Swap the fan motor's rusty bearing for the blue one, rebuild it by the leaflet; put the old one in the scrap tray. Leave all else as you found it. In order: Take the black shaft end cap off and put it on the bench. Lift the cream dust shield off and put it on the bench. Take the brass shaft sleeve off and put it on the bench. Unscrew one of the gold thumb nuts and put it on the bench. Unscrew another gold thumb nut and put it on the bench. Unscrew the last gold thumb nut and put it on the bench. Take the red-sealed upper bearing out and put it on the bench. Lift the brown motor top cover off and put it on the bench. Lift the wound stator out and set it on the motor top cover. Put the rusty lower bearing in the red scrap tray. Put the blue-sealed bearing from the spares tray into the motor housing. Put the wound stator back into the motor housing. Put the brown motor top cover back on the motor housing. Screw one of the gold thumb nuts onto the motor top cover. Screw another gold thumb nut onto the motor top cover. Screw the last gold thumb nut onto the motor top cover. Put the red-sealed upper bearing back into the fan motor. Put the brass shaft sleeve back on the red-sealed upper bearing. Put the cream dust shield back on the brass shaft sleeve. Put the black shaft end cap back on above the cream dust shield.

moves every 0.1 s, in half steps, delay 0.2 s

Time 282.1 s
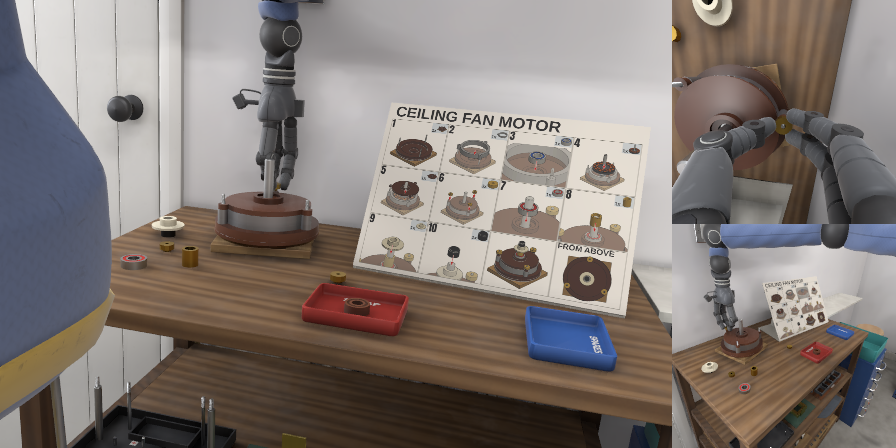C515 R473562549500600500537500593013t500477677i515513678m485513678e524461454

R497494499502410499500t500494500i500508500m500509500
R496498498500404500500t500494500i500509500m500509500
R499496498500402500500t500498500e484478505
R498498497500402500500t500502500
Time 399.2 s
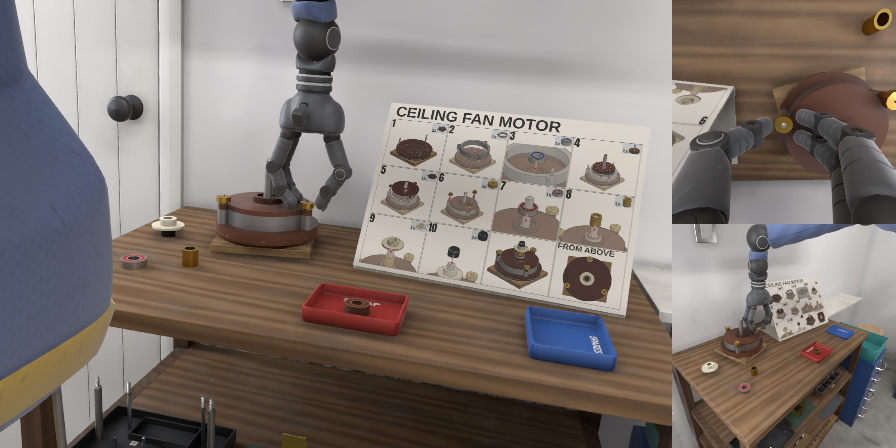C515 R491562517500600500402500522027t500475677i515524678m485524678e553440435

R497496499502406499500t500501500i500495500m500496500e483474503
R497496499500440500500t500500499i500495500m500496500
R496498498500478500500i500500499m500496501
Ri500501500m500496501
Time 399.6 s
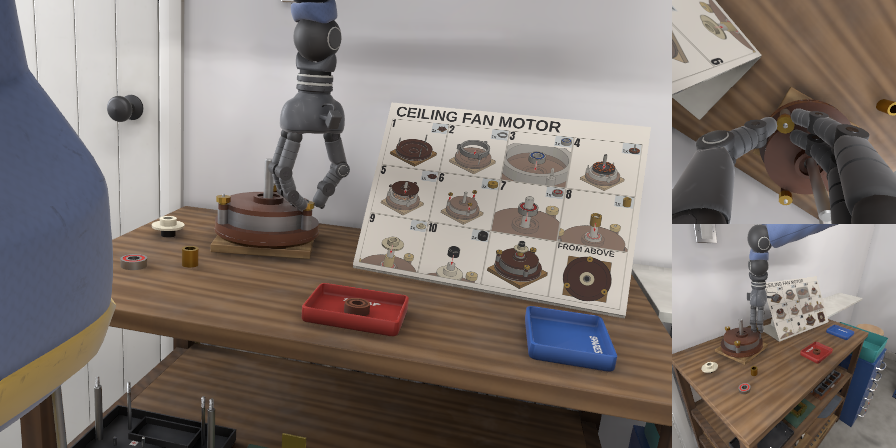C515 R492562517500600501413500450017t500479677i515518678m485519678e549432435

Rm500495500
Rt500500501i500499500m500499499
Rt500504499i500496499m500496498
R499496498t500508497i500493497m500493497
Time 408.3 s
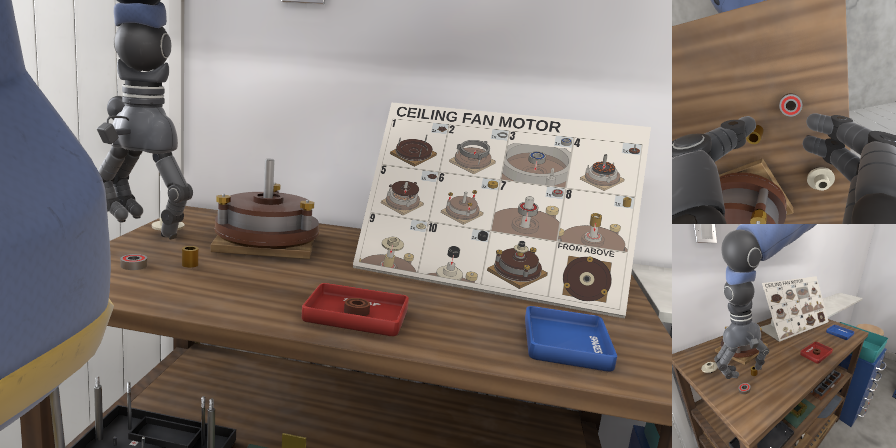C515 R429570488501600500411500545060t500453674i515535662m485536663e517430451

R493504497501478502500t500504502i500497499m500496498
Rt500499500i500500501m500499500
Rt500501496i500500501
Rt500502496i500498499m500498499
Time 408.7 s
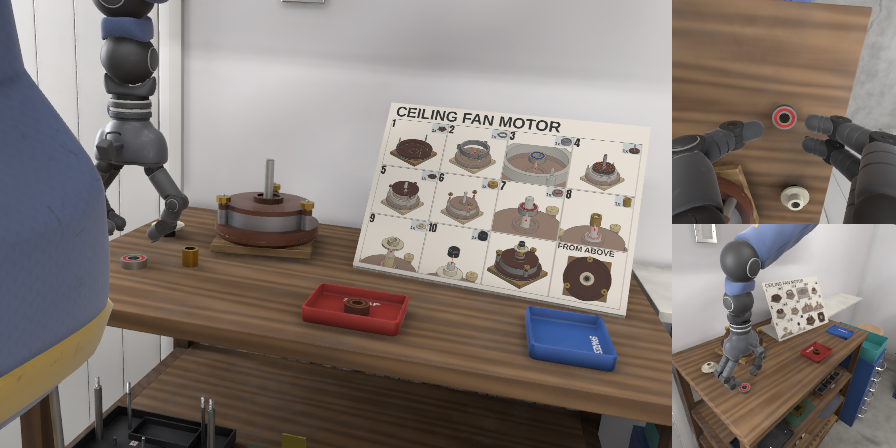C515 R426574486500600501403500524046t500464666i515533659m485533660e513432453

Rt500500497i500501500m500501500
Rt500500498i500501500
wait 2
R498522501t500500499
R497544502
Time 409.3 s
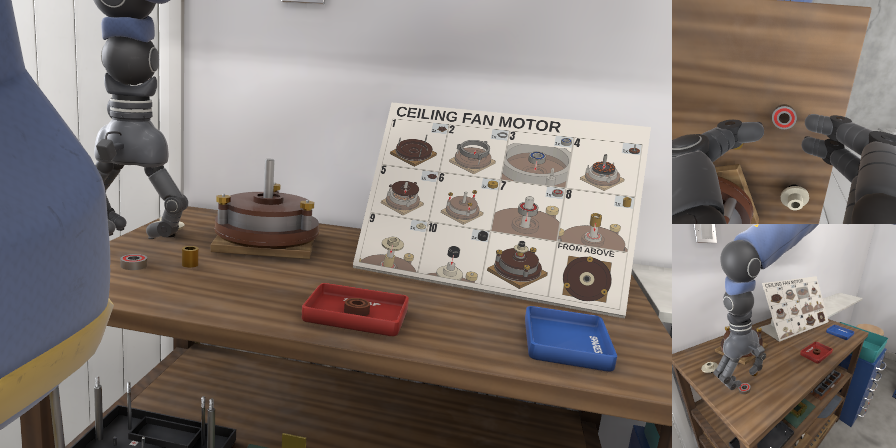C515 R426574486500600501403500524046t500465659i515534660m485533660e513432453

R497546499
R497534499
R497522499e494516506
R498512497
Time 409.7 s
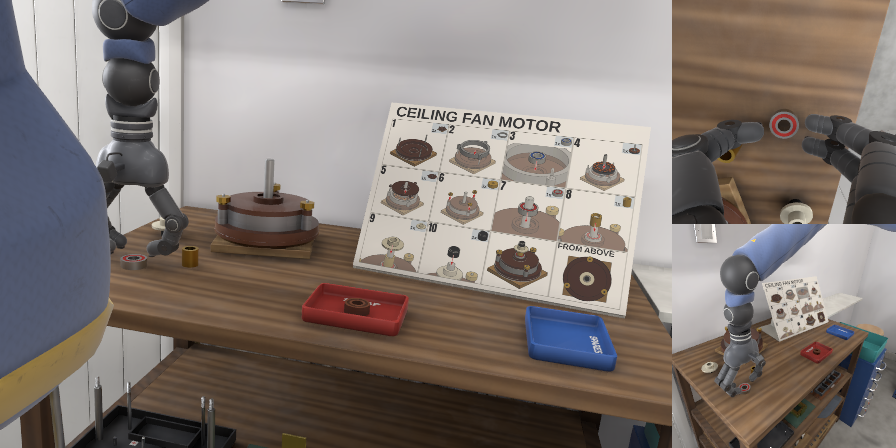C515 R426583486500600500403500524046t500465659i515534660m485533660e512438455

R498504497
hold
hold
Rt500504500i500495500m500495500
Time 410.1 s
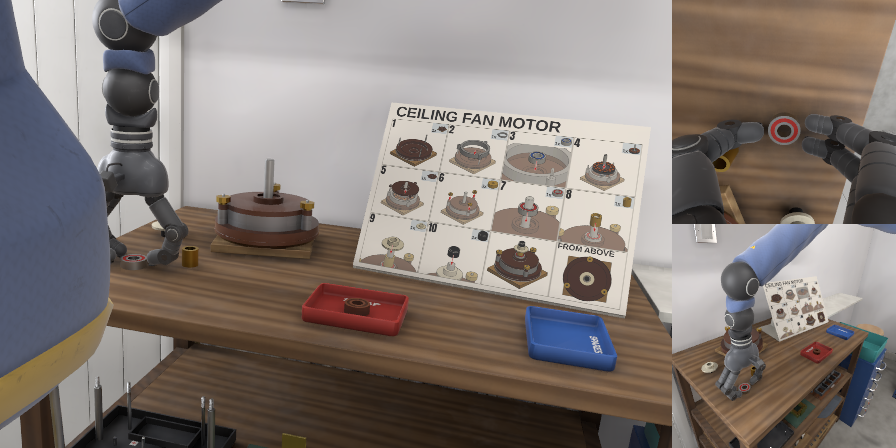C515 R426585486500600501403500524046t500465659i515534660m485533660e511440455

hold
Ri500495500m500495500
R497498499t500505500i500495500m500495500
Rt500505500i500495500m500495500
Ri500495500m500495500
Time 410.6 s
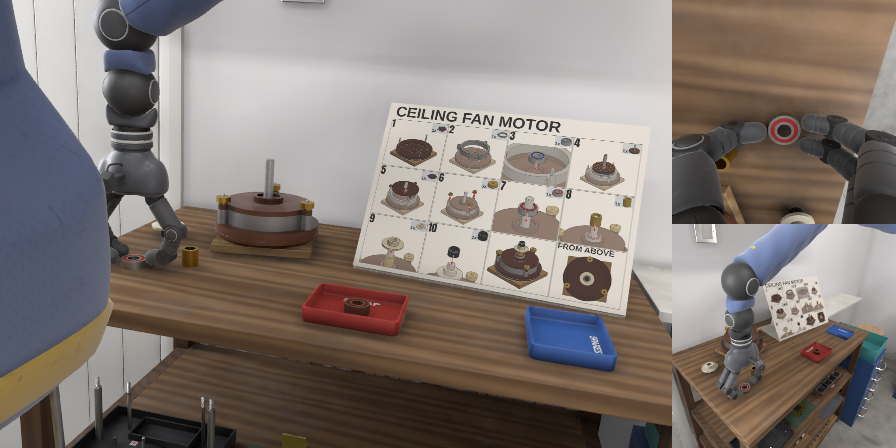C515 R426585486500600501403500524038t500468659i515529660m485528660e511440455

Rt500503500i500495500m500495500
Rt500498500i500500501m500495500
Rt500501499i500498499m500498499
Rt500504497i500497498m500497498
Ri500496498
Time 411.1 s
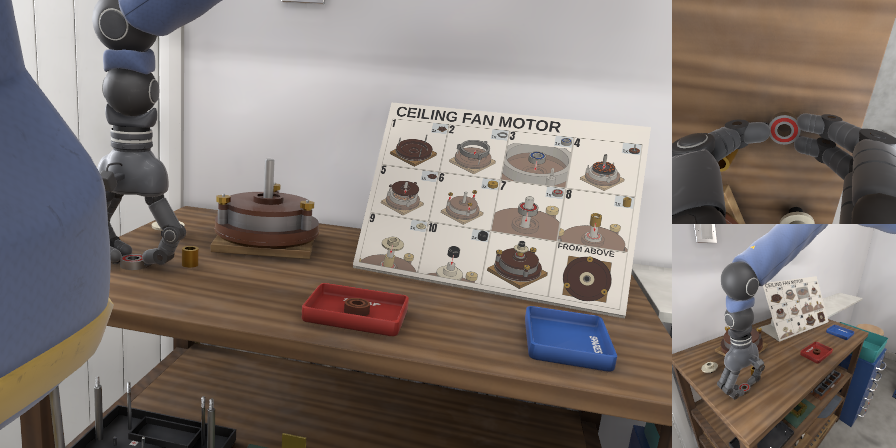C515 R426585486500600501403500524030t500471659i515524661m485523661e511440455

Ri500498499m500498499
Ri500497499
Rm500497498
Rt500505499i500495498m500495498
Ri500494498
Rt500506499
hold
Rm500494498
Rt500507498i500493497m500494497
Rm500493497
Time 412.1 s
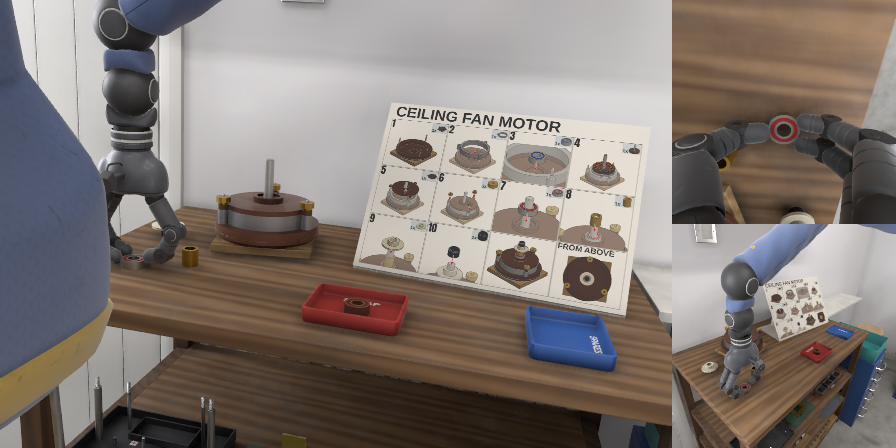C515 R426585486500600501403500524029t500472658i515524660m485523660e511440455

R497488499
R500466500
R512440512
R532422530e528448476
R549418543e530446473
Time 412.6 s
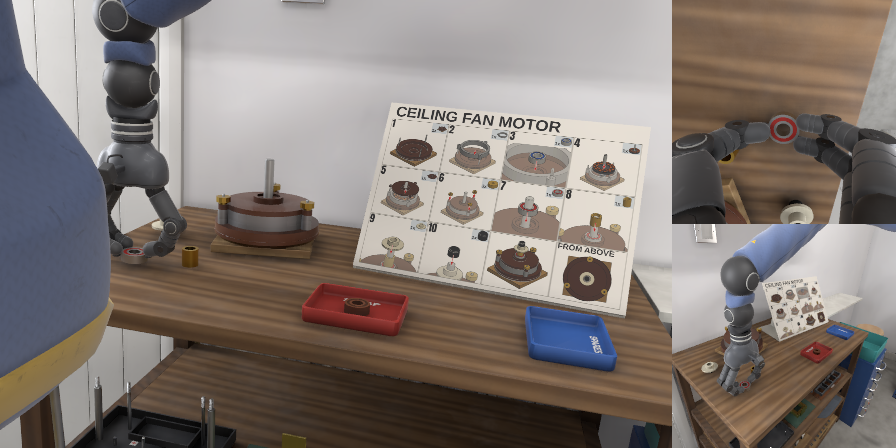C515 R427579487500600501403500524028t500472659i515523660m485523660e513435454

R557422550e533456473
R561426555e533460473
R561430555e527460475
R562428554499500498500
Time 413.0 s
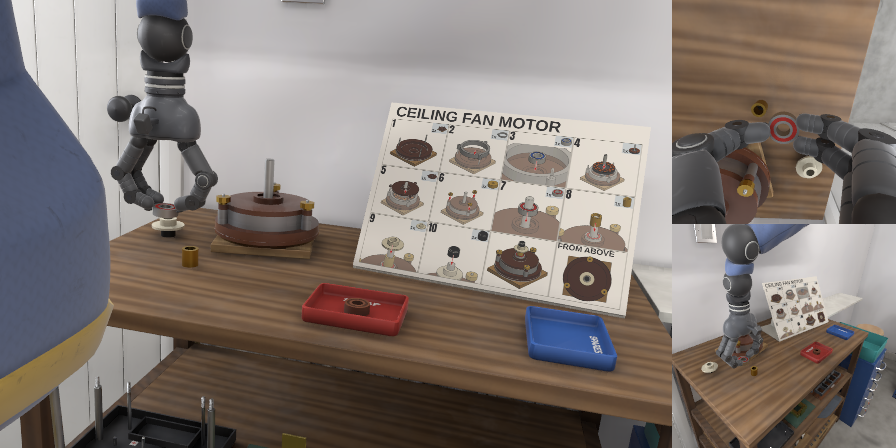C515 R439562498500600501403500524028t500472659i515523660m485523660e521424447

R561428555
R561432555
R561434555e508470482
R562448556e502478487
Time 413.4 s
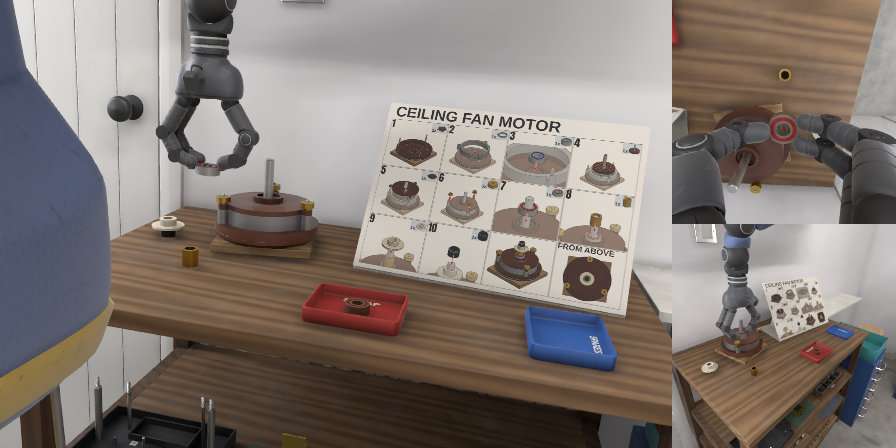C515 R454547511500600500403500524028t500472659i515523660m485523660e526416441

R566470561e502496496
R563494555e503512505
R553512545e499520510
R535520531
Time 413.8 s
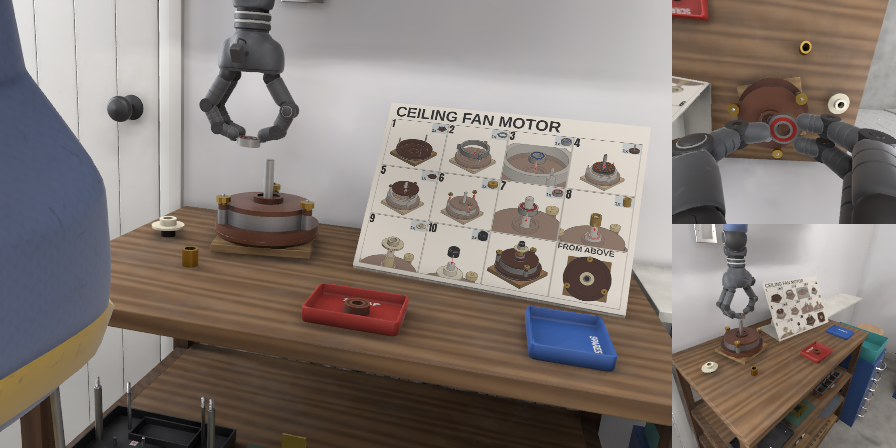C515 R468540524500600500403500524028t500472659i515523660m485523660e527413439

R513520513
R498512501
hold
hold
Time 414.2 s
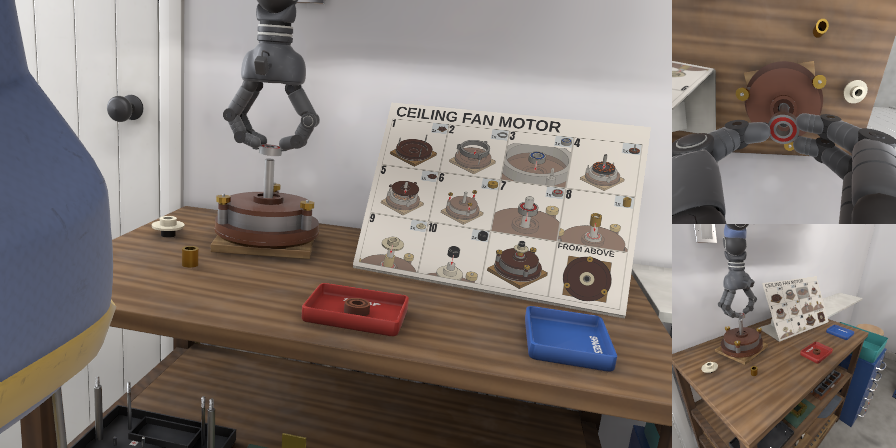C515 R473545528500600500403500524028t500472659i515523660m485523660e527416441

hold
R499498498
hold
hold
hold
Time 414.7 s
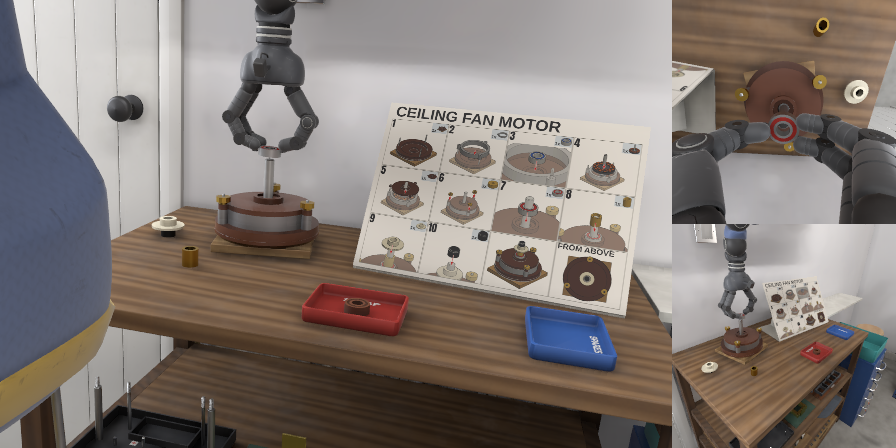C515 R473545528500600500403500524028t500472659i515523660m485523660e528416441

R496498498
R497504499
R497508499
R497508499
R497508499
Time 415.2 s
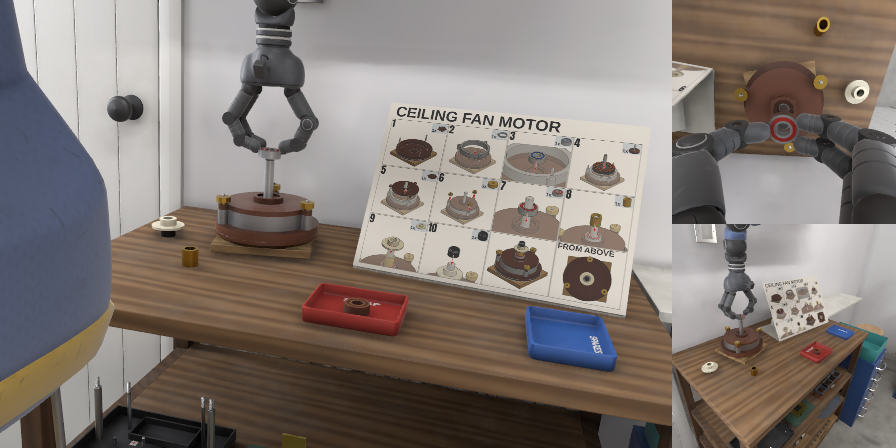C515 R473546528500600500403500524028t500472659i515523660m485523660e528417441

R497506499
R497506499
R499506498
R498508497
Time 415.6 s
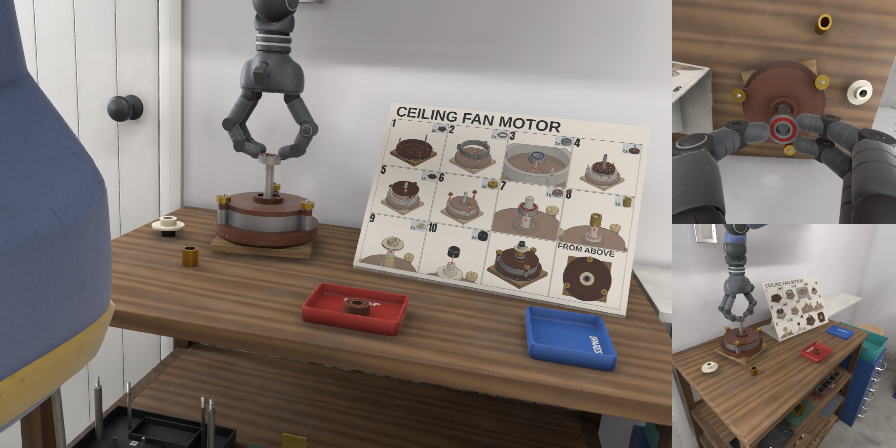C515 R473548528500600500403500524028t500472659i515523660m485523660e528419442

R497508499
R497508499
R499508498
R498508497
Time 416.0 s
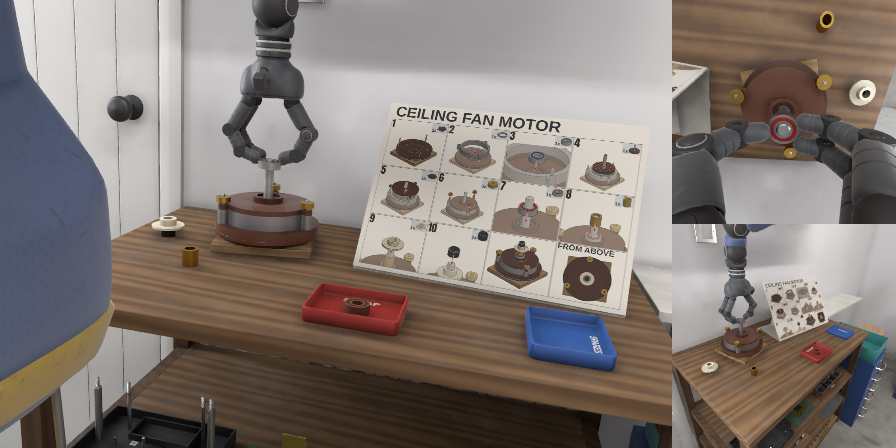C515 R473550528500600500403500524028t500472659i515523660m485523660e528420442

R499508498
R497508499
R497508499
R496506498e496506505
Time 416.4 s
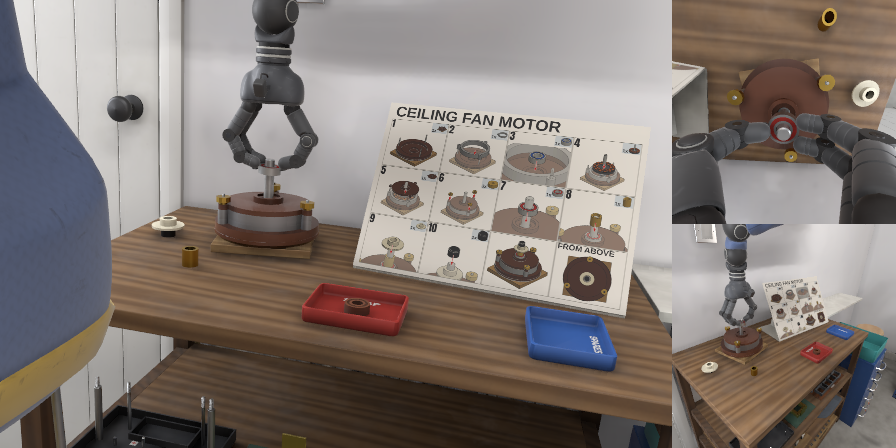C515 R473553528500600500403500524028t500472659i515523660m485523660e528422443

R499506498
R499506498
R499508498
R499508498t500508496i500495498
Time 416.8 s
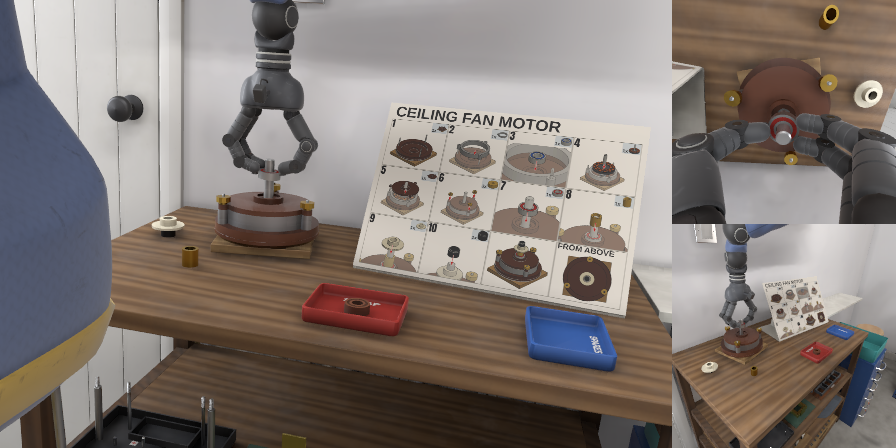C515 R473555528500600500403500524028t500472659i515523660m485523660e528422443

R499508498
R498508497
R496508498
R497508499
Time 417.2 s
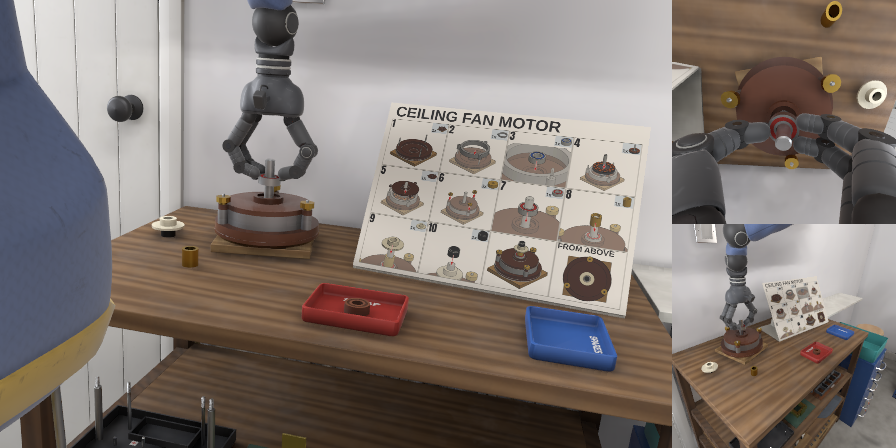C515 R473558528500600500403500524028t500472659i515523660m485523660e528424444

R497508499
R496508498
R498508497
R499508498
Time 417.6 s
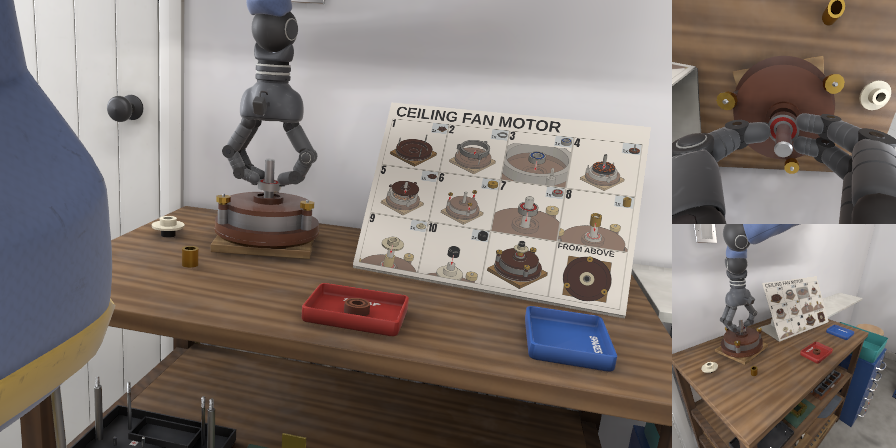C515 R473560528500600500403500524028t500472659i515523660m485523660e528426445

R497508499
R497508499
R497506499
R498506497
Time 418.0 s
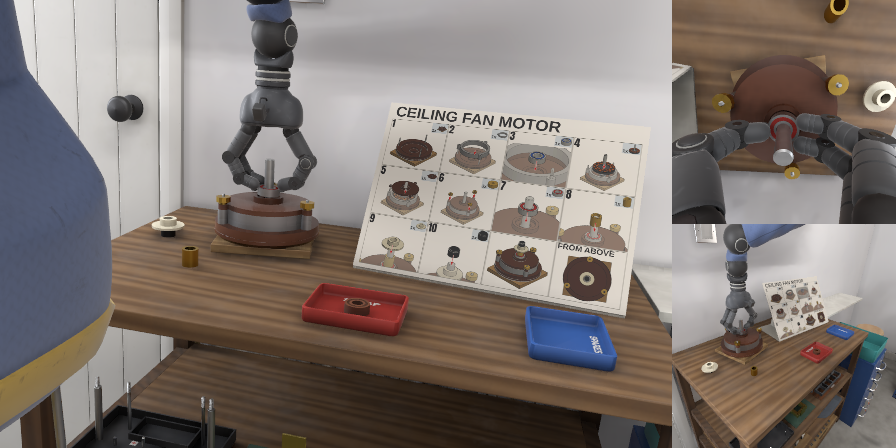C515 R473563528500600500403500524028t500472659i515523660m485523660e528427445

R498508497
R497506499
hold
hold
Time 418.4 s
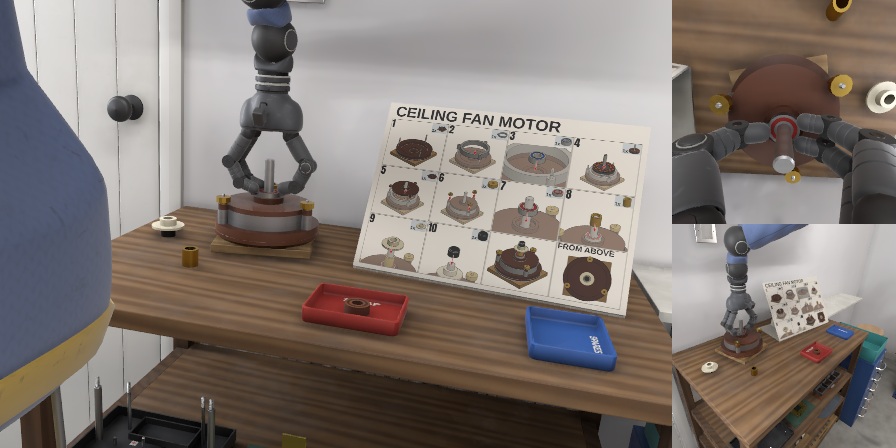C515 R473564528500600500403500524028t500473658i515524660m485523661e528428446

R497498499
hold
hold
hold
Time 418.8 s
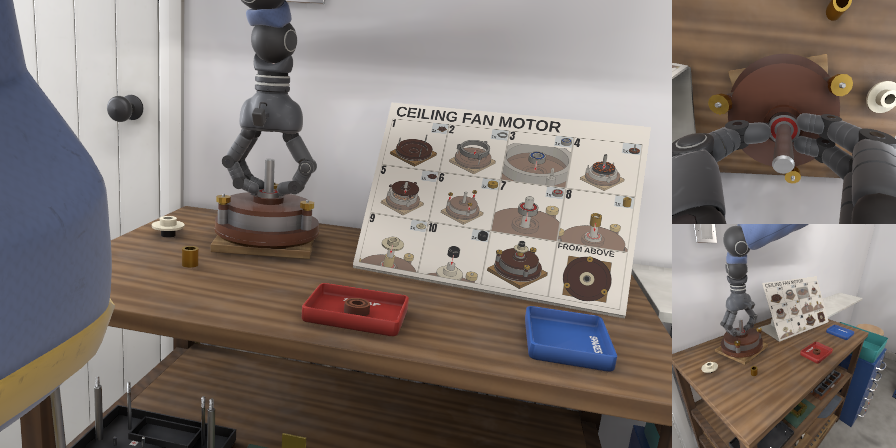C515 R473564528501600500403500524028t500473658i515524661m485523661e528429446

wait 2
R498498497t500504499i500496499m500495498
Rt500501500i500499500m500499500
Rt500499500i500501500m500501500
Rt500497500i500503500m500503500
Rt500495500i500504500m500504500
Rt500493500i500507500m500508500
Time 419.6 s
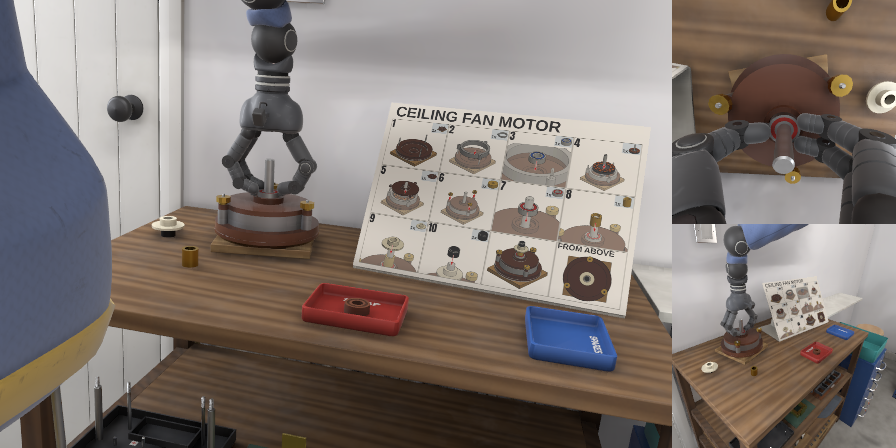C515 R473564528500600500403500524030t500472658i515525661m485524661e528429446

Ri500508499m500508499
hold
hold
Ri500501500
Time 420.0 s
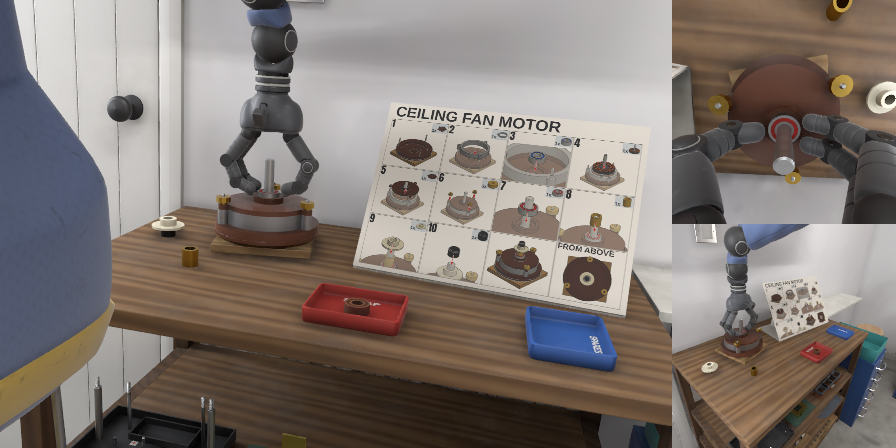C515 R473564528500600500403500524045t500465658i515533660m485533660e528429446

R497488499
R497468499
R497442499
R497418499
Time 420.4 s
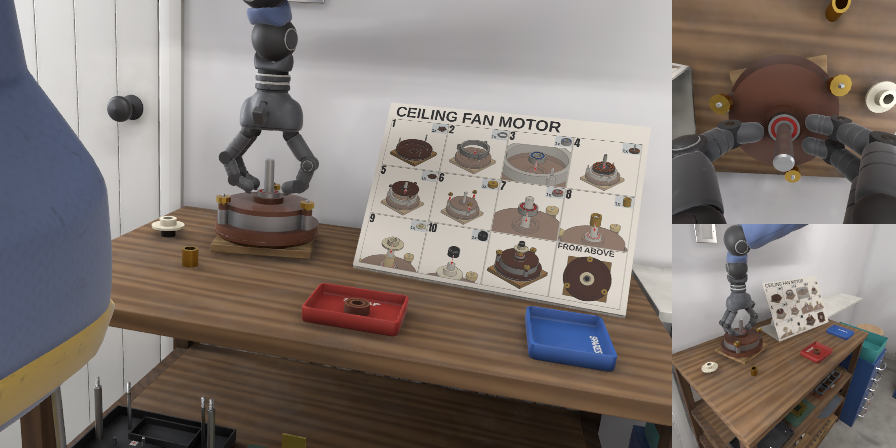C515 R473563528500600500403500524047t500465658i515534660m485534660e528428445

R497408499e492452484
R499420498e489456486
R500442500
R498472501
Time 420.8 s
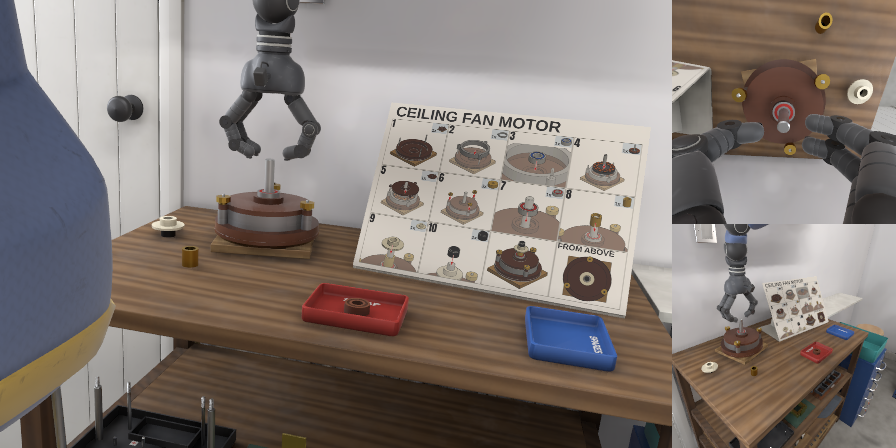C515 R473546528500600501403500524047t500465658i515534660m485534660e529419442

hold
R497498499
hold
Rt500499502i500501502m500501502
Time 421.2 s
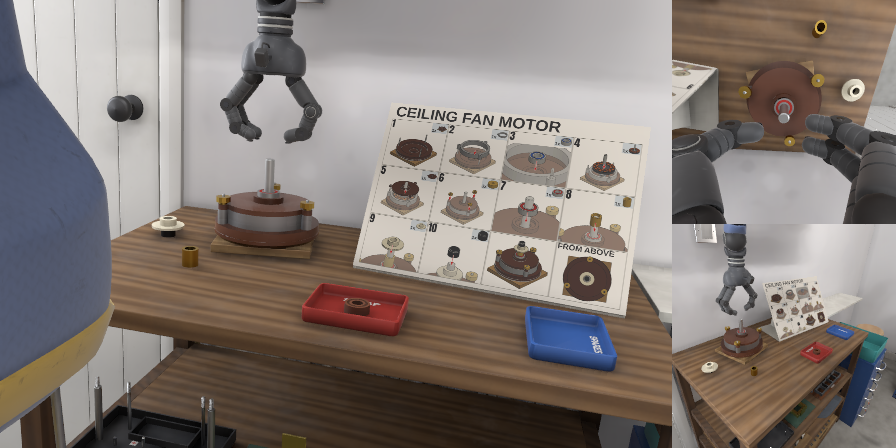C515 R473541528500600500403500524047t500465658i515534660m485534660e528415440

Rt500490511i500511510m500511510
Rt500473518i500530518m500531518
Rt500456517i500545516m500546516
Rt500459508i500539508m500539508
